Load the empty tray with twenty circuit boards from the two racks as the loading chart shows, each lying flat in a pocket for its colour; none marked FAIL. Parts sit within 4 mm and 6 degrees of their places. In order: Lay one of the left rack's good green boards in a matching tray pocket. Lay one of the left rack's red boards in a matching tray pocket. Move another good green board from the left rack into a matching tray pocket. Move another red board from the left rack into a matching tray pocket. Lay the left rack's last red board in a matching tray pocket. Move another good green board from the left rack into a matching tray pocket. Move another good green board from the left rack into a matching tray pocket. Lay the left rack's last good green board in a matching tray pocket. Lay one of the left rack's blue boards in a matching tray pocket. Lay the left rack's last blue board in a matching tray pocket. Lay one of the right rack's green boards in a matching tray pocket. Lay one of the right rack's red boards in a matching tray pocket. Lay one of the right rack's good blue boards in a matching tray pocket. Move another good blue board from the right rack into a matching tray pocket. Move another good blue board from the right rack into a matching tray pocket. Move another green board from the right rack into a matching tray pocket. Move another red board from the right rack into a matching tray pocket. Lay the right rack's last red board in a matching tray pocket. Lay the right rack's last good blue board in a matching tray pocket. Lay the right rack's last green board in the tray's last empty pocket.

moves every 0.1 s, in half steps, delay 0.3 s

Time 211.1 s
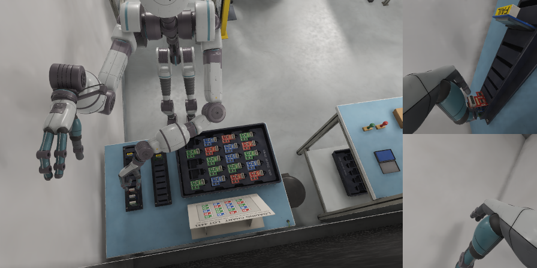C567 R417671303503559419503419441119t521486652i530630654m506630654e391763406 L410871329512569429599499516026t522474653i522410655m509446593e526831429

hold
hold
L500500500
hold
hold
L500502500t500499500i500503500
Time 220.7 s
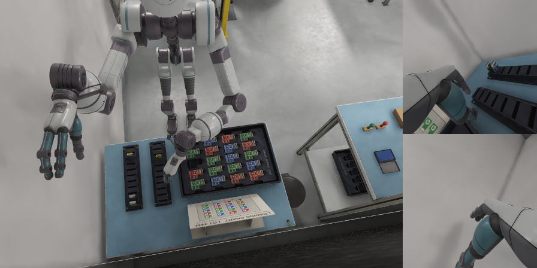C567 R417671303503559419503419441119t521486652i530630654m506630654e391762406 L464861341491595472543529585026t521474653i522410654m509446592e559851455

L436498484486526477500
L438498484486526477500
L438496484486526477500
L440496484486526479500
L440498484486528479500
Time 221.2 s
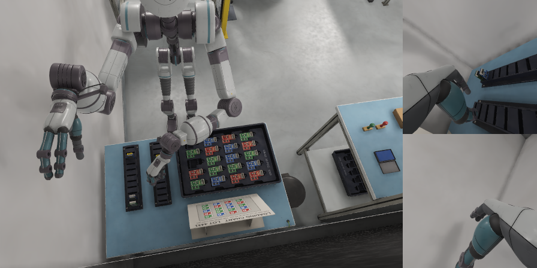C567 R417671303503559419503419441119t521486652i530630654m506630654e391763406 L446861336506591459568526569026t521474653i522410654m509446592e550843443

L442500485486528479500
L442500485486528479500e470460466
L444502485486528479500
L447504482486528479500
L447514480488528479500
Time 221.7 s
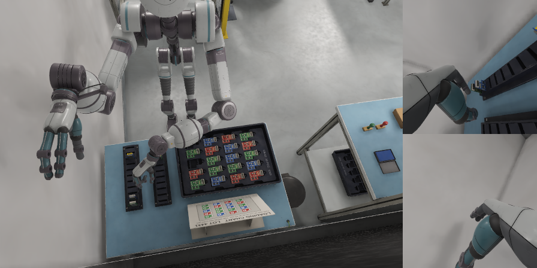C567 R417671303503559419503419441119t521486652i530630654m506630654e391762406 L430860331513583445587517546026t521474653i522410654m509446592e540835434

L446526471487526481500
L450540466489522486500
L469550470493512493500
L490546478
L503532486
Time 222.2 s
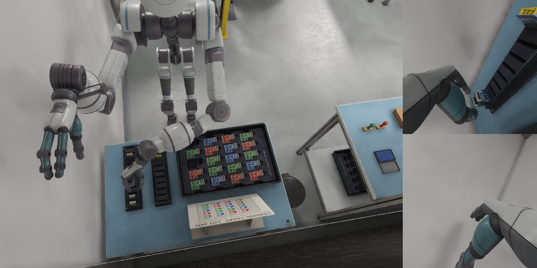C567 R417671303503559419503419441119t521486652i530630654m506630654e391762406 L415862325513572431598502522026t521474653i522410654m509446592e530826426

L503516493
L502506498
hold
L500502500
hold
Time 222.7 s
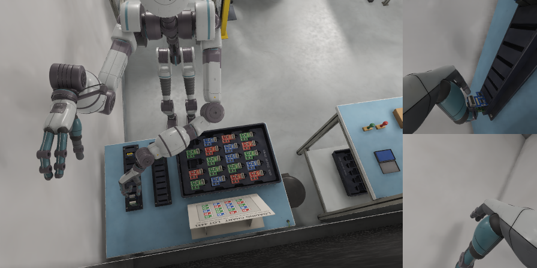C567 R417671303503559419503419441119t521486652i530630654m506630654e391762406 L411872319512569429599500516026t521474653i522410654m509446592e523826426

hold
hold
L500502500t500498500
L500504500t500495500i500503501
L500504498t500495500
Lt500495500i500505500
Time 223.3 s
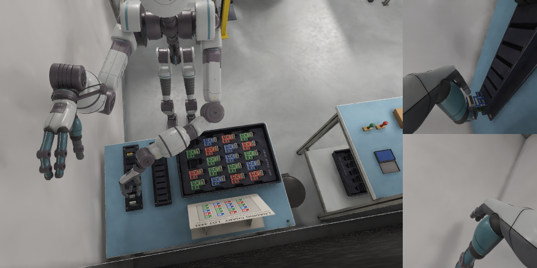C567 R417671303503559419503419441119t521486652i530630654m506630654e391762406 L411872319512569429599500516026t521474653i522410654m509446592e523826426

Lt500496500i501507500
Lt500496500i501507500
Lt500496500i501506500
Lt500500499i500502500
L502502500t500493498i501509498m500499499
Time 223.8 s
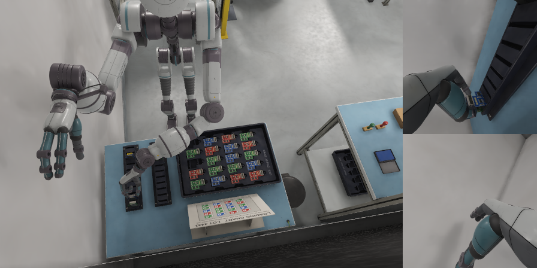C567 R417671303503559419503419441119t521486652i530630654m506630654e391762406 L412873319512569429599500516017t521467653i522415655m509446592e523826426

L502500500t501486496i502515495m500500496
L500492500t501481495i503520494
L500480500m500500496
L500460500t501482495i503518495m500500496
L502442500m500500496
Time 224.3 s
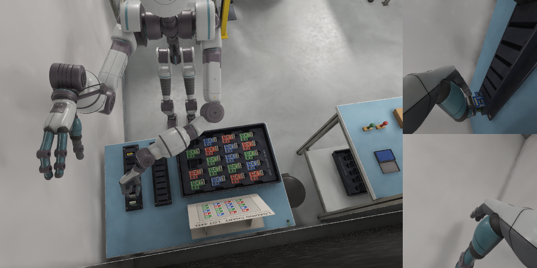C567 R417671303503559419503419441119t521486652i530630654m506630654e391762406 L412873319512569429599500516013t522465653i523419655m509446591e523826426

L500420502t502482495m500500496e514460478
L504404503
L520404512505494505500m500500496
L543416522510488512500
L558444529515482519500
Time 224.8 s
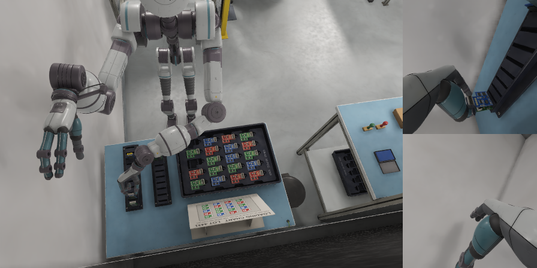C567 R417671303503559419503419441119t521486652i530630654m506630654e391763406 L412860319512569429599500516012t521465653i523419655m509446584e525821423

L563472530516478523500m500499498
L565492531517474526500
L565500531517474526500
L565502531518474524500
L565504531518474524500e552532536
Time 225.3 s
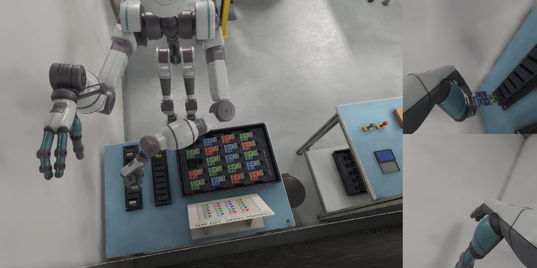C567 R417671303504559419503419441119t521486652i530630654m506630654e391763406 L423842326510576436595510528012t521465653i523419655m509445580e538819424

L565504533518476524500
L565506533520476524500
L565508533519474526500
L565510531517474526500
L565512531518476524500
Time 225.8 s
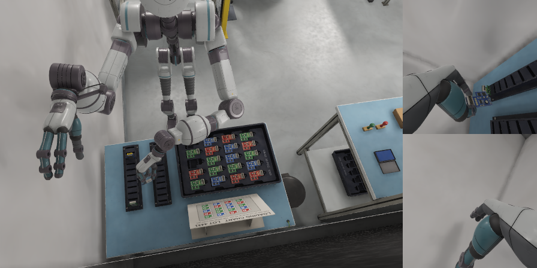C567 R417671303504559419503419441119t521486652i530630654m506630654e391762406 L440843335504587452582525552013t521465653i523419655m509445579e552829434

L565514531518476524500
L565516531518474524500
L563520532518474524500
L563520530518476524500
L563522530518476524500
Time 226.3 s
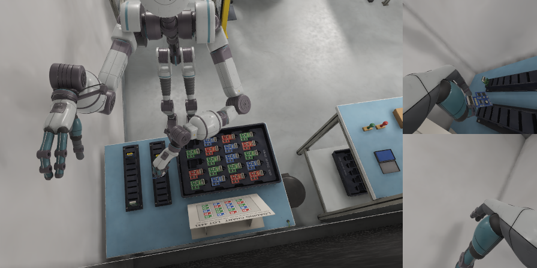C567 R417671303504559419503419441119t521486652i530630654m506630654e391762406 L457845344491594467561531573013t521465653i523419655m509445579e564839447

L563524530518476524500e540524559
L563526530518476524500
L563526530518476524500
L563528532518474524500t503482496m500499499
L561530530518474524500
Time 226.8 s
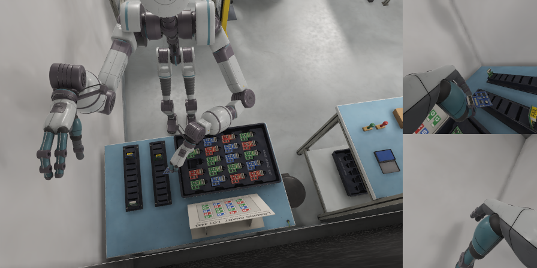C567 R417671303504559419503419441119t521486652i530630654m506630654e391763406 L473851353476595479535529589013t521465653i523419655m509445579e574848462

L561532530518476524500
L561532530518476524500
L561534532518476524500
L561534532518476524500
L561534532516478523500
